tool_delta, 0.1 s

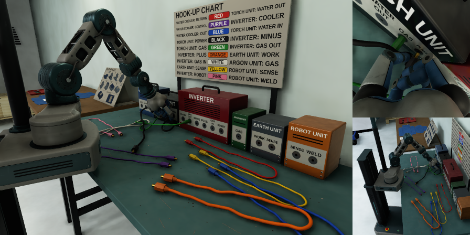R -50 335 1158, 48 81 34, 59 0 -81, 18, tips 0 -16 158, -14 0 124, 0 21 160, 24 0 96. Base. Camera 391, -1 28 96, 100 2 0

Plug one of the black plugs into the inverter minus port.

R500499501500500500485t500502499i499500498m500489495r500500503 B500500500
